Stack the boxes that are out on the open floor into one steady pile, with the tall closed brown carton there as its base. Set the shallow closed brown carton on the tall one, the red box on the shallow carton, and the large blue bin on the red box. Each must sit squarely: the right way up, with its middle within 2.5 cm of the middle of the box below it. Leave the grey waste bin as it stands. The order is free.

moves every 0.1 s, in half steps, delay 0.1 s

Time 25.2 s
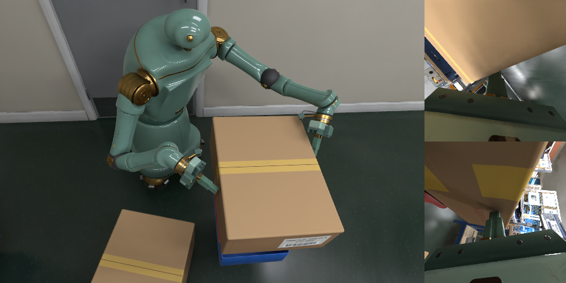C550 R515707363581521446532406512000e413734415 L611706406481568429573558536000e576687500

R462482469506496495500e454466475 L406474438
R452480463508498497500e449460475 L394472432
R447480462509498496500 L387472432490504510500
R446482465509498496500 L384472435
R445480466510498497500 L382472439
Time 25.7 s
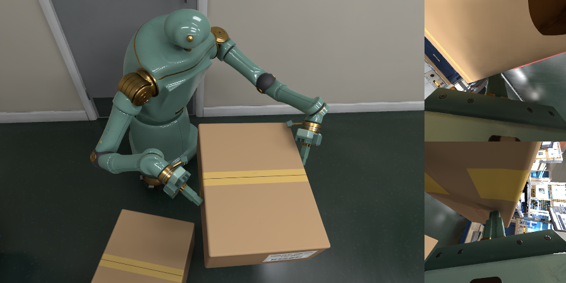C550 R500708350578527444535406503000e399725411 L596706394482568429573558537000e571690494

R446480471510498497500 L380470443
R442478473510498497500 L375470446
R440480477510498497500 L373472450
R441478481509498498500 L371472454
R441480484509498498500 L370470460488506511500
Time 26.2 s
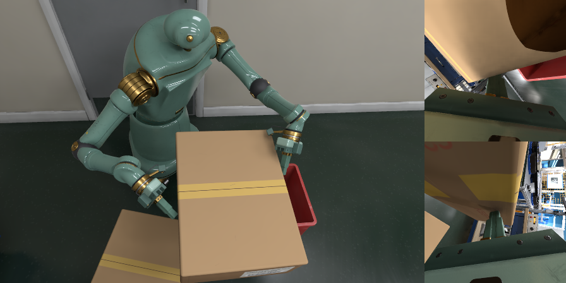C550 R479708338574536442538408491000e385714411 L575707383483568429573557537000e564693488

R442478489512498499500 L366470465
R440480493512498499500 L366472471
R443478497509498498500 L368472474e466512481
R450480503509496498500 L373472480488508511500
R460480507508494497500 L385470486
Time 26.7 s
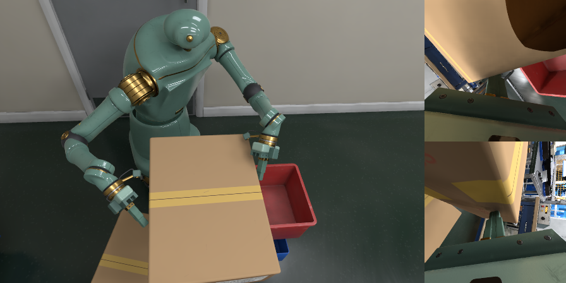C550 R456707331567546442542412479000e377707416 L552707377483568429572558538000e557696484

R473480510508494497500 L397472489
R485480514505494496500 L410472490
R504478515 L431472491
hold
hold
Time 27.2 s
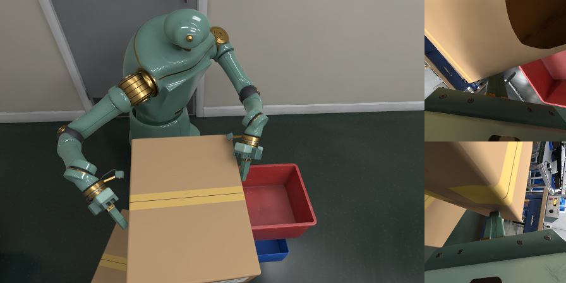C550 R443707329564551443544414472000e373704419 L538707376484568429572558539000e553698482

hold
R529480518
R526480518 L454472492
R519480518500490493500 L447474492
R508480517502490493500 L438474494
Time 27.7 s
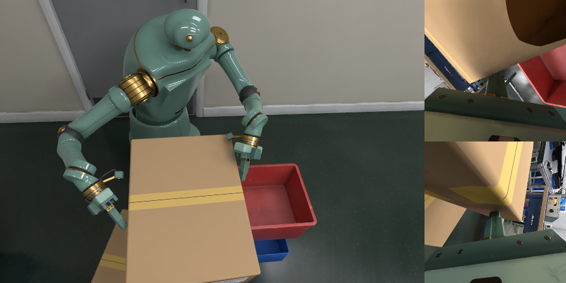C550 R442707329564551442544415472000e373704419 L538706376483568428572558538000e553698482

R492482516504490495500 L426476495
R481488514504492495500 L416480498
R469496516505494496500 L404490502491506512500
R460506517508494497500 L395500503
R453516520508496497500 L390512507e474524499
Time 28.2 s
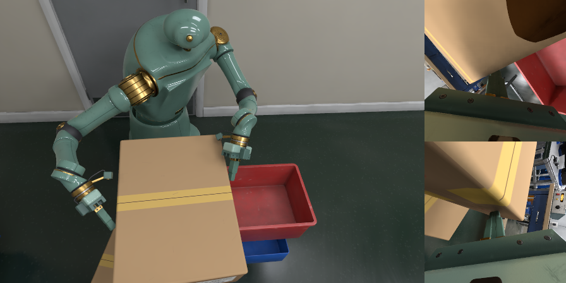C550 R431710329561556444546417468000e372704422 L527709377483568428572558538000e550701482

R451526521508496497500 L390520510e481522502
R455534524508496497500 L394528512e476528505
R458540524506494498500 L398534514
R462544523506494498500 L401538514
R464548525506494498500e508522521 L405540516491506512500
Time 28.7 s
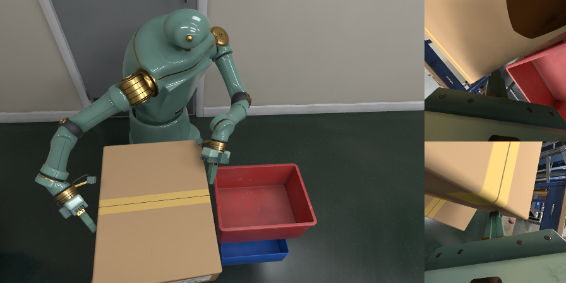C550 R414723332557562447548422460000e370706430 L509722380483567428572559538000e545708483

R468552524506496498500 L409544515
R471554524505494496500 L415546516
R474558525505494496500 L419548515
R477558522502494496500 L421548514
R480560523502494496500 L425550513e467528512
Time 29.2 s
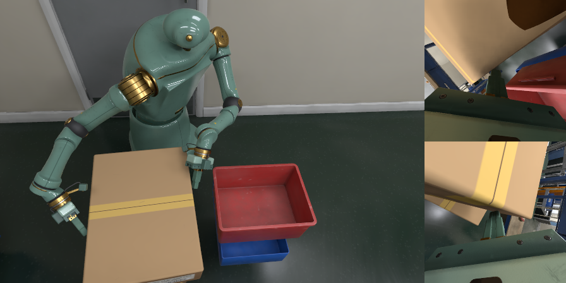C550 R400742337553568449550426454000e372711436 L495741385483567427571559537000e536719488

R481562522504494495500 L430554513e470526513
R486564521504494495500 L434554512e468524514
R487566520502494496500 L439554508e465520514
R493564518502496496500 L445550506493504510500e467516510
R498560514 L450546503e472512506
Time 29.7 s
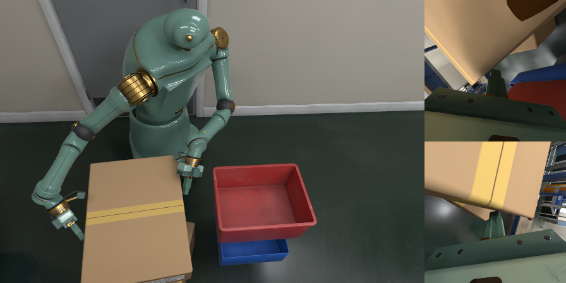C550 R391763340551571451551429452000e377717438 L485762389482567428572559537000e529726493

R504550512501494494500 L456534501
R508538511 L460522497
R512524509 L466510495
R515512506 L470500493
R516500505 L471486492
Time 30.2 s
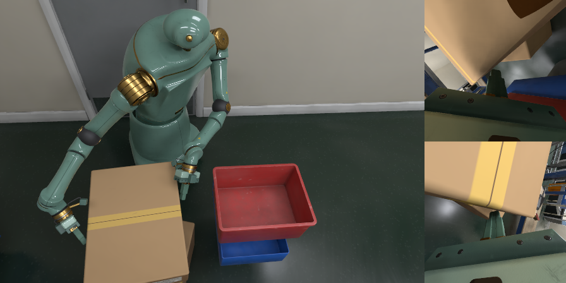C550 R389778342550571452552430450000e381722436 L482776390482567428571559537000e524729495

L471476492
hold
hold
hold
R518484507e486484501
R520484507e467466500
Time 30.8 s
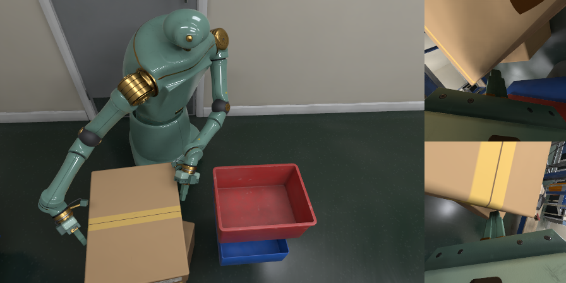C550 R389779342550572452552430450000e382723435 L482777390482567428571559537000e523729495

Re457452500
R520486507e458448494
R522486509e468456491
R523484510e484476495 L468470487
R524488512 L465474486
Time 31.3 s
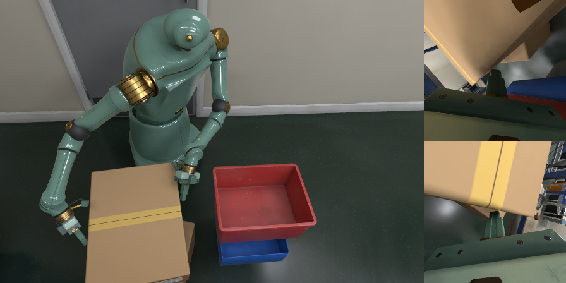C550 R389779341549572451552430450000e373712434 L482777390482567428572559538000e523729495

R523498510 L466480488
R524504509 L464484489
R522502509 L464484489
R522500509 L464482489
R522498509 L464480489
